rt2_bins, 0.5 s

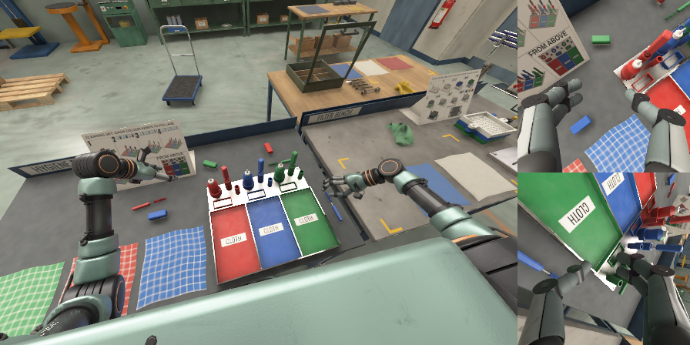R 425 -388 144, 24 63 -74, 44 61 66, 35, tips 0 -27 146, 12 26 147, -12 26 147. L 575 253 250, 43 -30 -85, -58 -82 0, 61, tips 0 40 145, 12 -38 146, -12 -39 146. Base. Head -12 54. Camera 125 -16 791, 57 -12 -81, -21 -98 0

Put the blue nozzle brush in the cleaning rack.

0 106 105 111 71 130 170 184 128 128 128 128 128 128 128 128 128 128 128 128 128 128 128 130 128 128 128 128 128 128 128 128 128 128 128 128 128 128
